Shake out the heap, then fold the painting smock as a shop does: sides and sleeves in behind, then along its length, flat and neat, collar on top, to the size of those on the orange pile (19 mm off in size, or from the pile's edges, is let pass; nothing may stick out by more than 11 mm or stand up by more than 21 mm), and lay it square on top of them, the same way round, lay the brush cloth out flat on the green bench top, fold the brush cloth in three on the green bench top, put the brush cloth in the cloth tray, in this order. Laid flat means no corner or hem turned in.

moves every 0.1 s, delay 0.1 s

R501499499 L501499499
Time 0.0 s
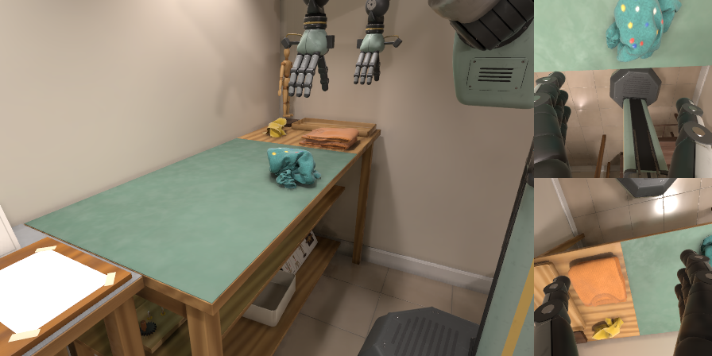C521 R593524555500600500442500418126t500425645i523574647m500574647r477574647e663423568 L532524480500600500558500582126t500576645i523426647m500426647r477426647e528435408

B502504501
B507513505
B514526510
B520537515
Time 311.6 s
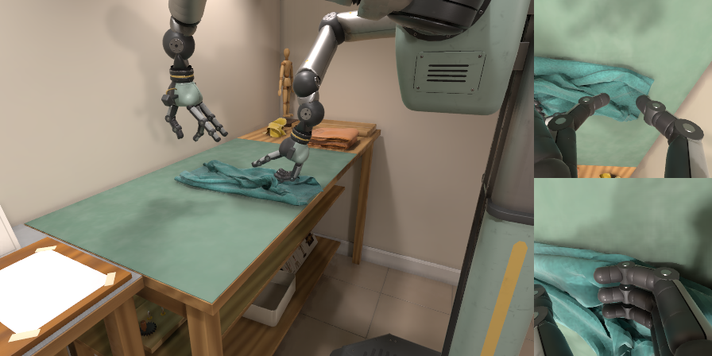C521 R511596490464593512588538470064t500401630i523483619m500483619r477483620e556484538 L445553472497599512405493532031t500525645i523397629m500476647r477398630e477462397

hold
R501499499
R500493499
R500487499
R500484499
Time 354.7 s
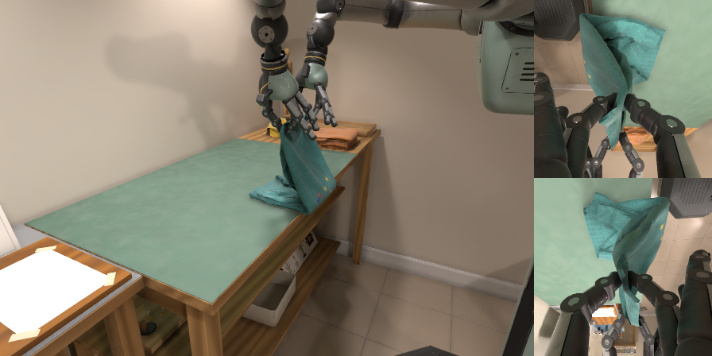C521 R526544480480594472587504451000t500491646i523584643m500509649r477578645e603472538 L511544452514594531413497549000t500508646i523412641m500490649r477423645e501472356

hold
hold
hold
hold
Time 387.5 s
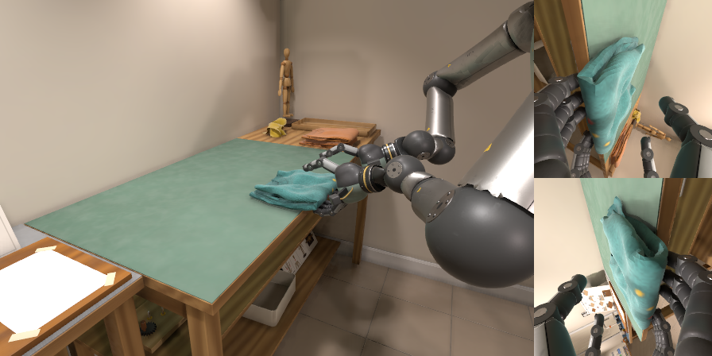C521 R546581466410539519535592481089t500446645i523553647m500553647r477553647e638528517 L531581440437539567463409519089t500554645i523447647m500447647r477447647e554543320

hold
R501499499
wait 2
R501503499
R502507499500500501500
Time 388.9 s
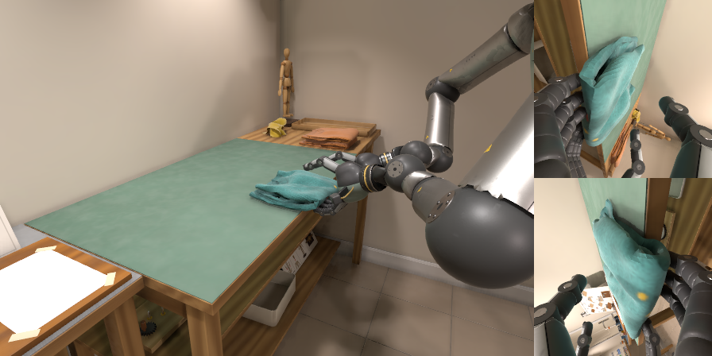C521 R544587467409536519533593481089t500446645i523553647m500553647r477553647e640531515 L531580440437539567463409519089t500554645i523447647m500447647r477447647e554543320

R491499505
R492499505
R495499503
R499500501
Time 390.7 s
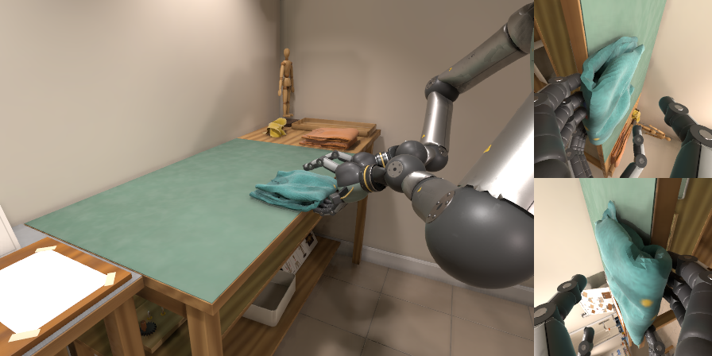C521 R542587468409536519533593482090t500446645i523552646m500553647r477553647e639531515 L531580440437539567464409519089t500554645i523447647m500447647r477447647e554543320

R507494495i500501500
R507492496
R506491497
R506492496
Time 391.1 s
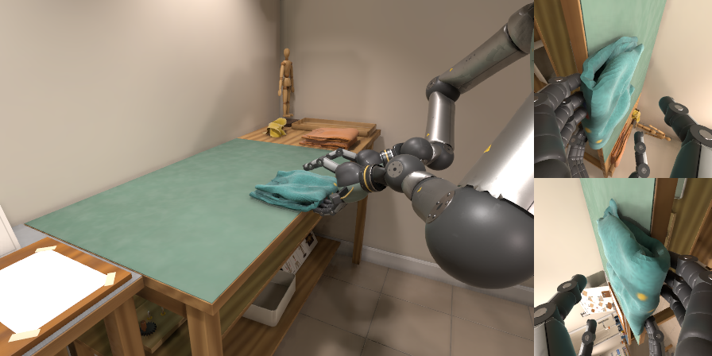C521 R545585467409537519534592482090t500446645i523553646m500553647r477553647e640531516 L531580440437539567463409519089t500554645i523447647m500447647r477447647e554543320

R508497495500500501500
R511503493500500502500e509512493
R513505492501500502500e515517490
R514507493502500503500e518518489
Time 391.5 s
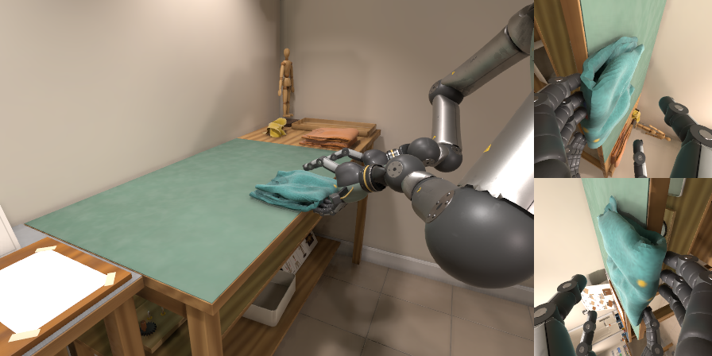C521 R548584464409536519533593482090t500446645i523553646m500553647r477553647e642534514 L531580440437539567463409519089t500554645i523447647m500447647r477447647e554543320

R512512493502500503500e518519487
R510517493502500504500e517520485
R510519494502500504500e517519485
R511519494502500504500e518518485
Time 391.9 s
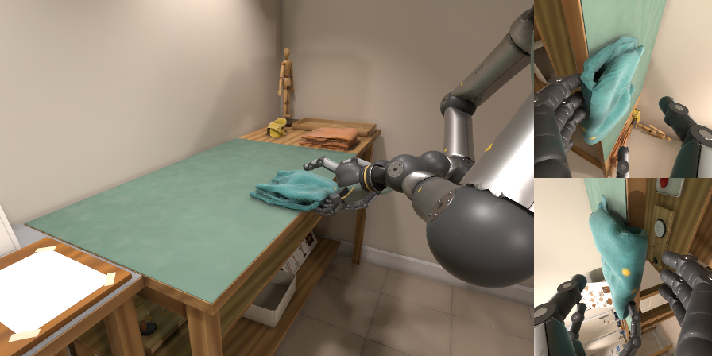C521 R553590461407531520528595485090t500446645i523553646m500553647r477553647e650542509 L532580440437539567463409519089t500554645i523447647m500447647r477447647e554542320

R511519495502500503500e518516484
R511518495502500503500e517515484
R511519494502500504500e517514483
R511518494501500504500e516513483
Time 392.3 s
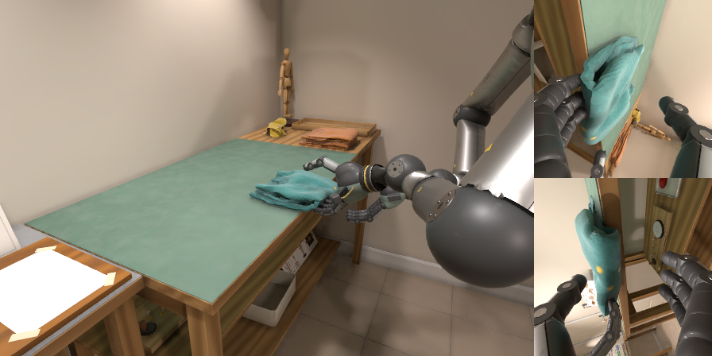C521 R558599459406525521523597488090t500446645i523553646m500553647r477553647e658549502 L532580440437539567463409519089t500554645i523447647m500447647r477447647e554543320

R508511497
hold
hold
hold
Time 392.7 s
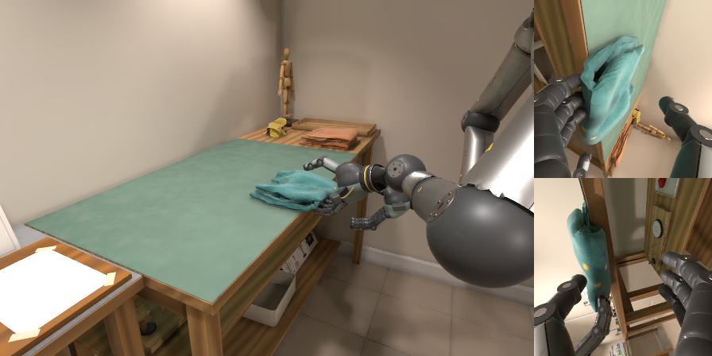C521 R560603458405522521520597488090t500446645i523553646m500553647r477553647e663553497 L531580440437539567463409519089t500554645i523447647m500447647r477447647e554542320

R500499500501500500500t500500502i500482500m500482500r500482500
Rt500501503i500484501m500484501r500484501
Ri500487501m500487501r500486501
Rt500498501i500489501m500489501r500489501
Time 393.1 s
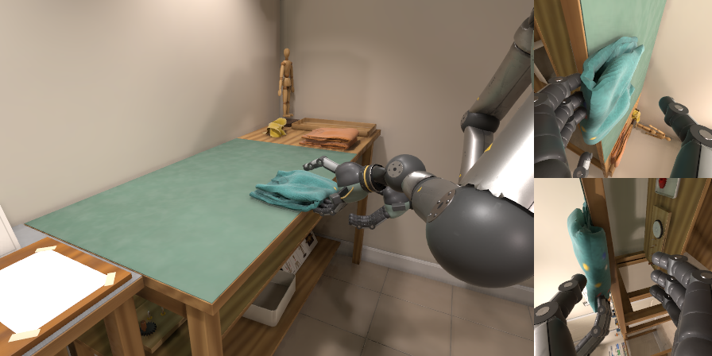C521 R560603458405522521520597489079t500445647i523542647m500542647r477541647e662553497 L531580440437539567464409519089t500554645i523447647m500447647r477447647e554542320

Rt500495501i500489501m500489501r500489501
Rt500494501i500489501m500489501r500488501
Rt500494500i500489500m500488500r500488500
Rt500493500i500488500m500488500r500487499
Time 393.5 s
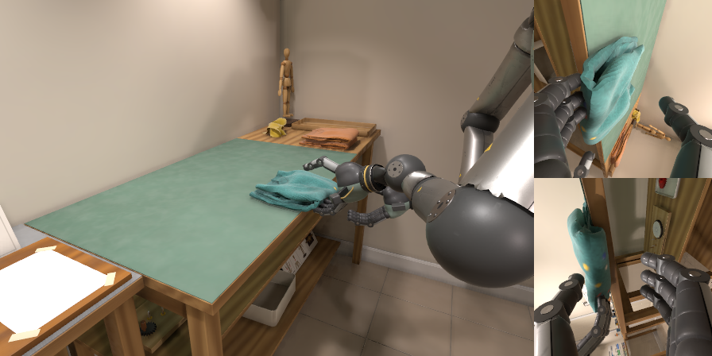C521 R560603458405522521520597489070t500441648i523528648m500528648r477527649e662553497 L531580440437539567463409519089t500554645i523447647m500447647r477447647e554542320

Rt500492499i500488499m500487499r500487498
Rt500492498i500488498m500489498r500489498
Rt500491498
Rt500492498i500495499m500496499
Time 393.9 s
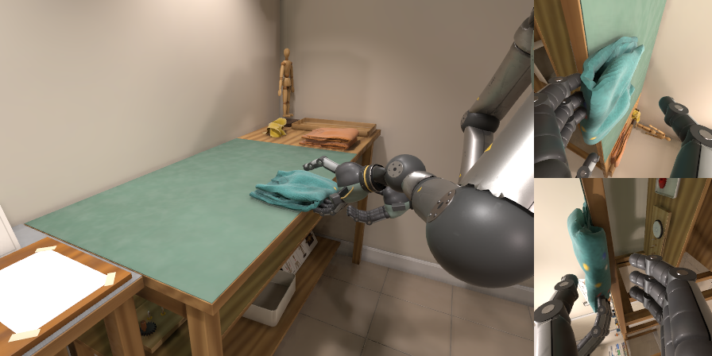C521 R560603458405522521520597489064t500434648i523516648m500516648r477514647e662553497 L531580440437539567463409519089t500554645i523447647m500447647r477447647e554542320

R500499500t500493498r500499500
R495499502501502502500t500494498e500504494
R490498505503504504500
R489498506504505505500e498510484
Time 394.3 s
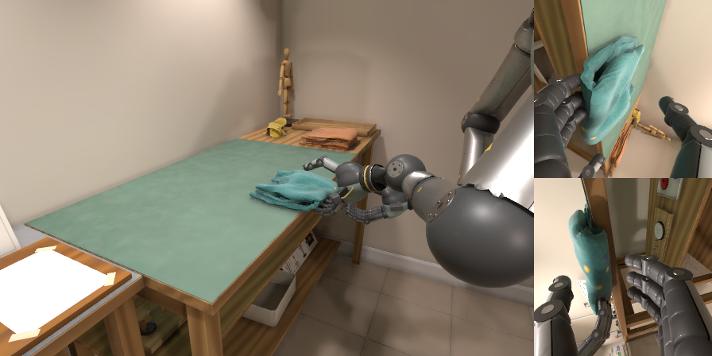C521 R558602459405520524518598490070t500425645i523512647m500512647r477511647e662553496 L532580440437539567464409519089t500554645i523447647m500447647r477447647e554542320

R489498506504505505500
R490499505503504505500t500499500e498508484
R490499506503504505500
R491499506e499505489
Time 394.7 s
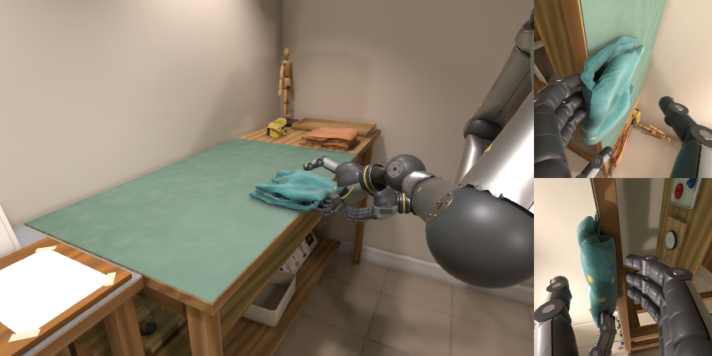C521 R553602462406512531510599494072t500422644i523512646m500512647r477512647e661557489 L531580440437539567464409519089t500554645i523447647m500447647r477447647e554543320

R491499505501501501500t500501500
R491500505
R490499506
R490499507
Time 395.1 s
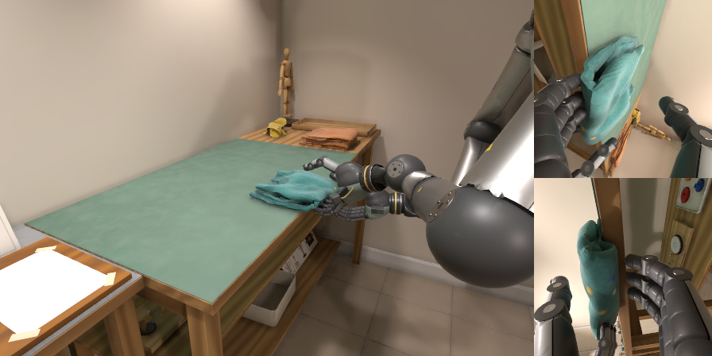C521 R548602464406509533508600496071t500423645i523512646m500512647r477512647e660559486 L531580440437539567464409519089t500554645i523447647m500447647r477447647e554542320

R490499506t500499500
R491499505
R491498504
R495497502t500501500
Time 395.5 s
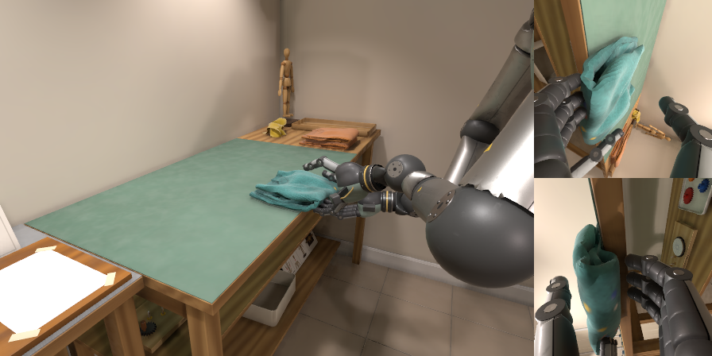C521 R544602467406509533508600496072t500422645i523512647m500512647r477512647e657558487 L531580440437539567463409519089t500554645i523447647m500447647r477447647e554542320

R499495501
R501494500
R501494500i500498500
R502494500t500499500i500495499
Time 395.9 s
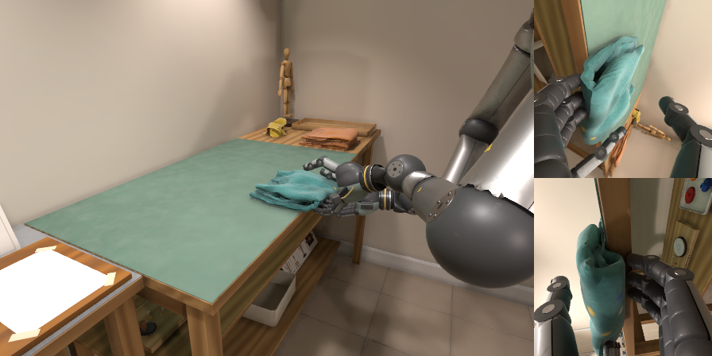C521 R543600467406510533509600495071t500423645i523514647m500512647r477512647e657558488 L531580440437539567463409519089t500554645i523447647m500447647r477447647e554542320

R502494500i500491498
R502494499i500485495
R503493499t500501500i500483494
R503493498i500482493
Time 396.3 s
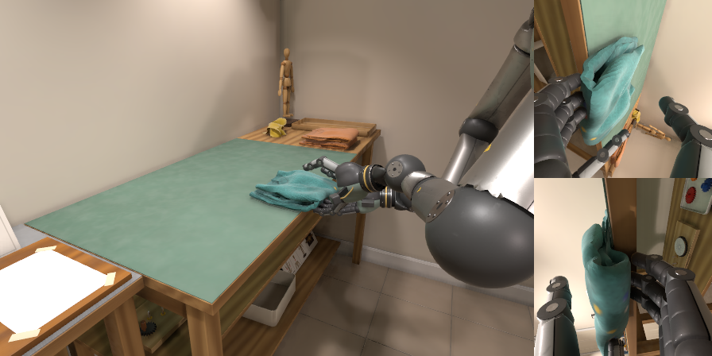C521 R544599467406510533509599495072t500422645i523519650m500512647r477512647e657557488 L531580440437539567463409519089t500554645i523447647m500447647r477447647e554543320

R503492498
R504491498t500499500
R504491498
R503493498t500499500
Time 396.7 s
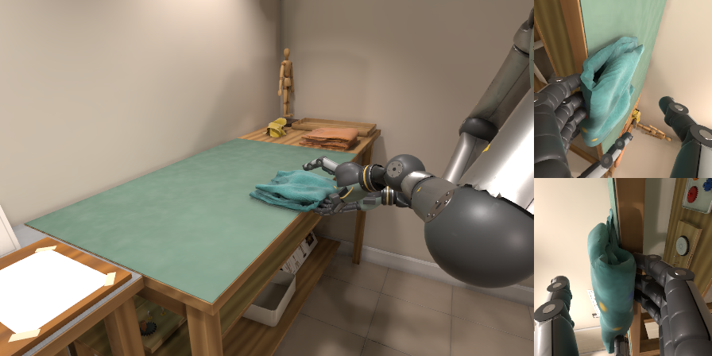C521 R544596467406510533508600495071t500423645i523510646m500512647r477512647e658557489 L531580440437539567464409519089t500554645i523447647m500447647r477447647e554543320

R502496499t500501500
R501496499t500502500
R501496499
Rt500500499
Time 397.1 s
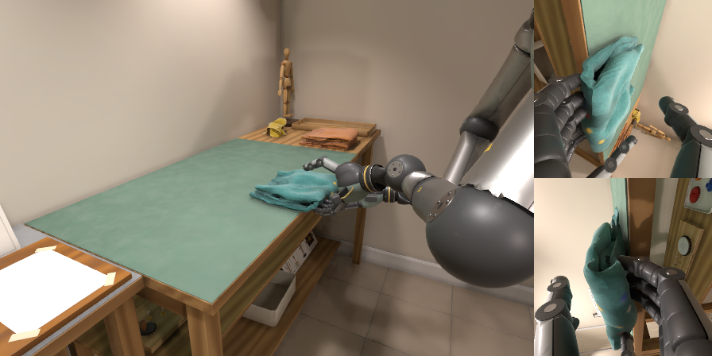C521 R545594466406510533509600496071t500424645i523502643m500512647r477512647e659557490 L531580440437539567463409519089t500554645i523447647m500447647r477447647e554542320

Rt500498500
hold
R501499500t500499500
Rt500502499i500502501m500491497
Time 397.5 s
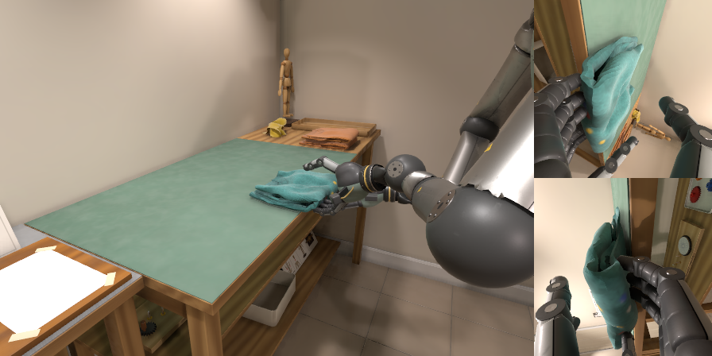C521 R545594466406510533509600496072t500422645i523502643m500512647r477512647e659557490 L531580440437539567463409519089t500554645i523447647m500447647r477447647e554542320

Rt500499499i500507503m500487494
Rt500519506i500509503
Rt500533508m500492495
Rt500536507
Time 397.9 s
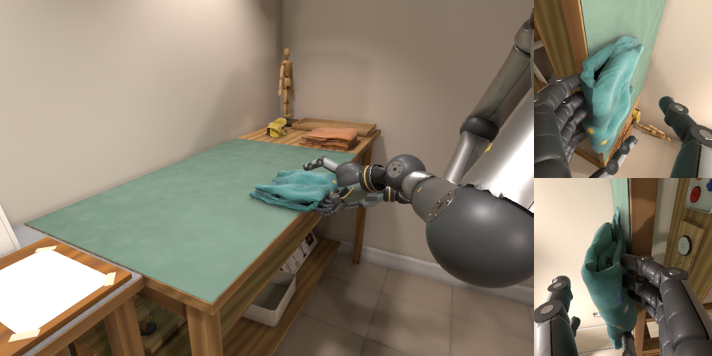C521 R545594466406510533509600496054t500429647i523508646m500501642r477512647e659557490 L531580440437539567463409519089t500554645i523447647m500447647r477447647e554542320

Rt500536503
Rt500536498
Rt500535495
Rt500532492
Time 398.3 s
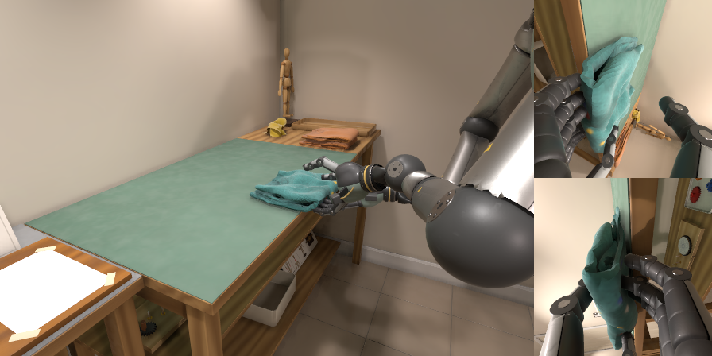C521 R545594466406510533509600496016t500465652i523511646m500499640r477512647e659557490 L531580440437539567463409519089t500554645i523447647m500447647r477447647e554542320

Rt500527490m500497498
Rt500524490
Rt500522489
Rt500522489
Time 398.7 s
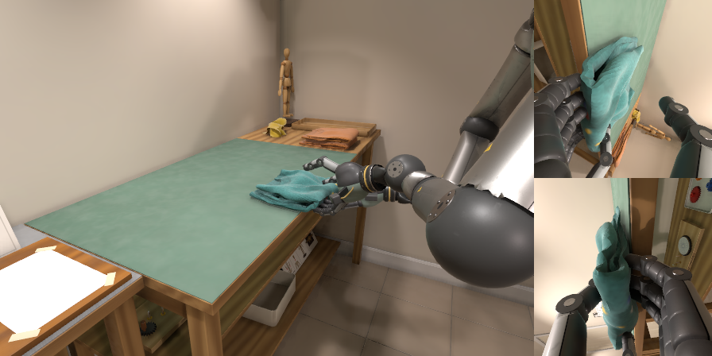C521 R545594466406510533509600496008t500482649i523511646m500507642r477512647e659556490 L531580440437539567463409519089t500554645i523447647m500447647r477447647e554542320

Rt500522489
Rt500521489
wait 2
L504500498500500501500
L508502496501500502500
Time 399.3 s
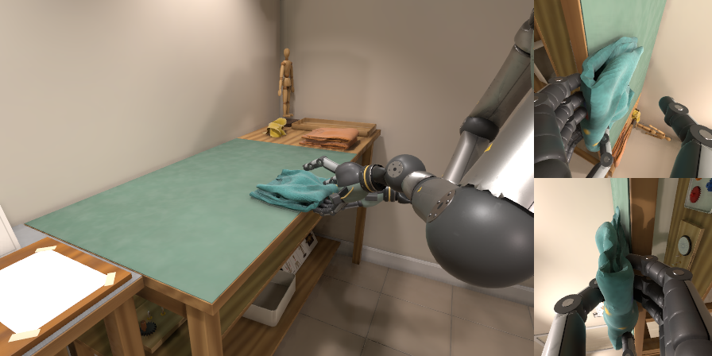C521 R545594466406510533509600496009t500484647i523511647m500510643r477512647e659556490 L531580439436539567464409519089t500554645i523447647m500447647r477447647e554542320

L510504495501500502500
L510505494501500502500
L510504495501500503500
L510505495501500503500e505505502
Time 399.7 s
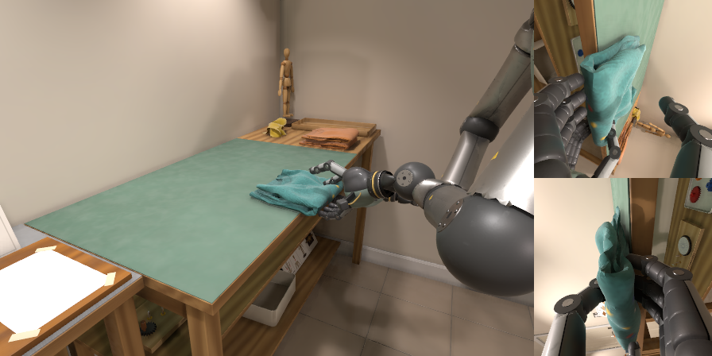C521 R545594466406510533509600496009t500484647i523512647m500510643r477513647e659556490 L535582437436536567467407518089t500554645i523447647m500447647r477447647e557544319

L510511495501499503500
L510516494502499504500
L511519495503499505500
L512520495503499505500
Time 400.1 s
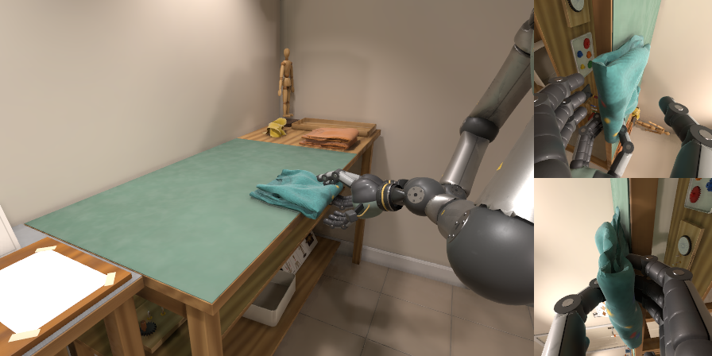C521 R545594466406510533509600495009t500484647i523512647m500510643r477513647e659557490 L539588435433531567471405515089t500554645i523447647m500447647r477447647e560548320

L511519494502499505500
L511519494502499505500
L511519495502498504500
L510517495502498504500
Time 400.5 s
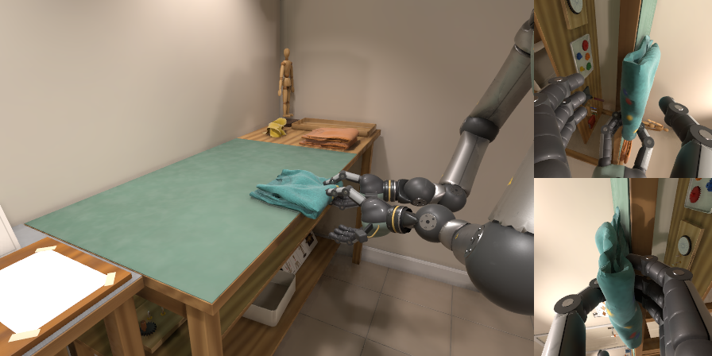C521 R545594466406510533509600496009t500484647i523512647m500510643r477513647e659557490 L544597433430523567478403511089t500554645i523447647m500447647r477447647e567553321

L507510496
L503503499500500501500
hold
L500499500
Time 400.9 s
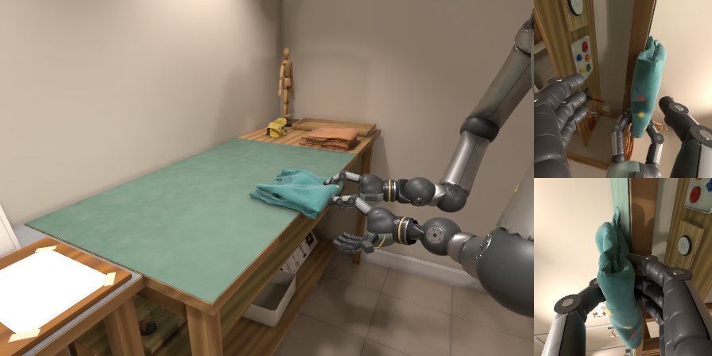C521 R545594466406510533509600496009t500484647i523512647m500510643r477513647e659557490 L546600432429521567481402510089t500554645i523447647m500447647r477447647e571555323

hold
hold
Lt500500502i500518500m500518500r500518500
Lt500499503i500516501m500516501r500516501
Li500514501m500514501r500514501
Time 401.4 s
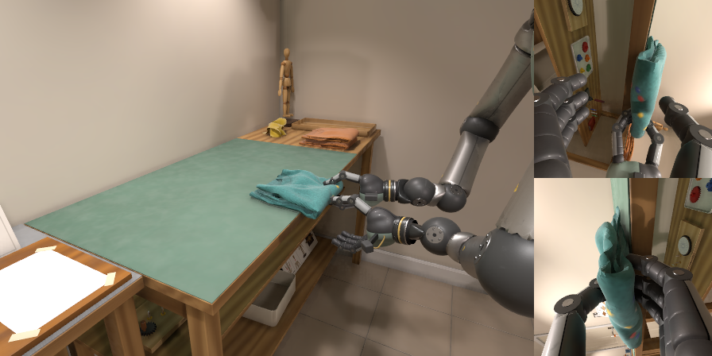C521 R545594466406510533509600496009t500484647i523512647m500510643r477513647e659557490 L546600432429521567481402510082t500554646i523455647m500455647r477454647e571555323

Lt500502502i500511501m500511501r500511501
Lt500505501i500511501m500511501r500512501
Lt500506500i500512500m500512500r500512500
Lt500507500i500512500m500512500r500512500
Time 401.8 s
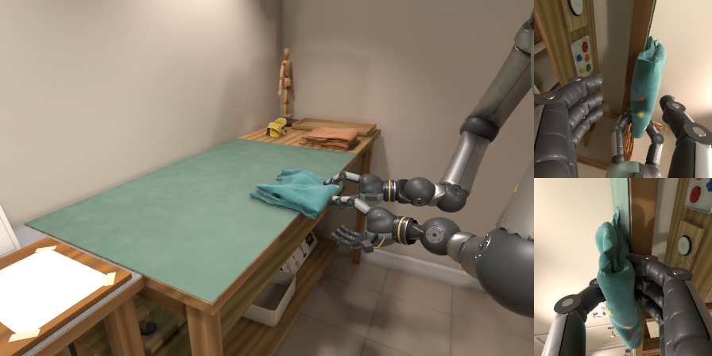C521 R545594466406510533509600496009t500484647i523512647m500510643r477513647e659557490 L546600432429521567481402510070t500557648i523469648m500469648r477469648e571555323

Lt500508499i500512499m500512499r500512499
Lt500507499i500512499m500512499r500512499
Lt500508499i500511499m500511499r500511499
Lt500507499r500507499
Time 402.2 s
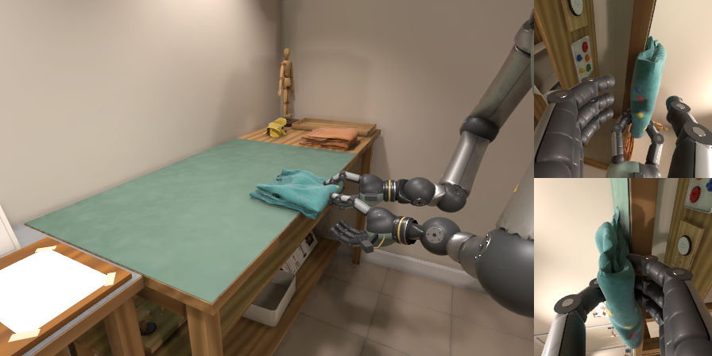C521 R545594466406510533509600496009t500484647i523512647m500510643r477513647e659557490 L546600432429521567481402510064t500565648i523483648m500483648r477483648e571555323

Lt500507498i500504499m500504499r500504499
L500499500t500508497
L496500502501499502500t500508498
L491500505502498504500t500506498
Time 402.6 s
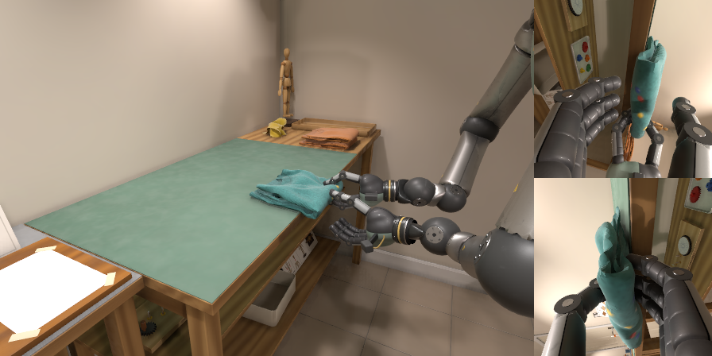C521 R545594466406510533509600496009t500484647i523512647m500510643r477513647e659557490 L545600432428520567481402510067t500573646i523489647m500489647r477488647e571555323

L490500506502497504500t500503499e508506509
L490500506502497504500t500499500
L490500506502497504500t500499500
L489499506501497504500t500501500
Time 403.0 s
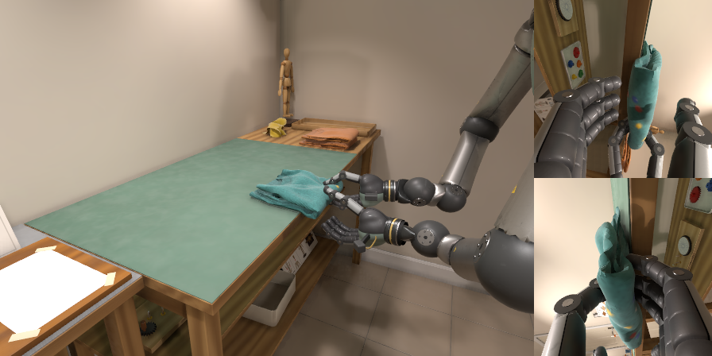C521 R545594466406510533509600496009t500484647i523512647m500510643r477513647e659557490 L541601434425514565487401506071t500577644i523489646m500489646r477488647e574557327

L490499506
L490500505500499501500t500501500
L490500504t500499500
L491499505
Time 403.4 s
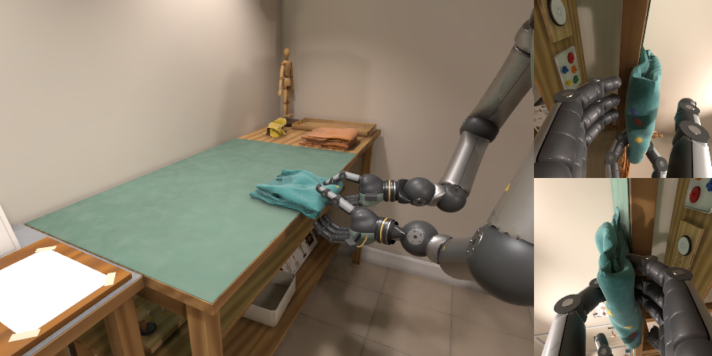C521 R545594466406510533509600495009t500484647i523512647m500510643r477513647e659557490 L536601437422511562490401505072t500578644i523489646m500489646r477488647e574558331

L491498505
L491498506t500501500
L491499505
L492498504t500501500
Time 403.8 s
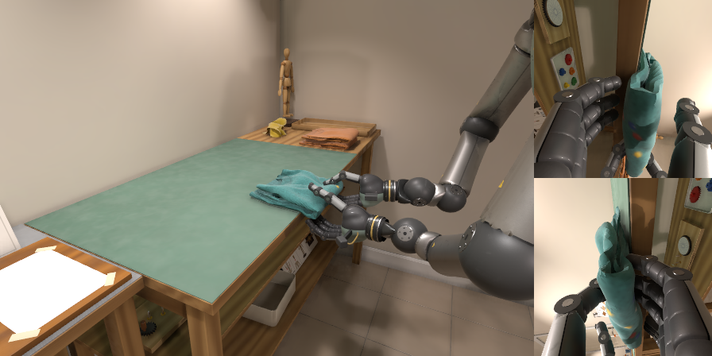C521 R545594466406510533509600495009t500484647i523512647m500510643r477513647e659557490 L531600440422511562490401505071t500577645i523489646m500489646r477488647e572558332

L496496502t500498500
L499495500
L500495499
L501494500t500501499
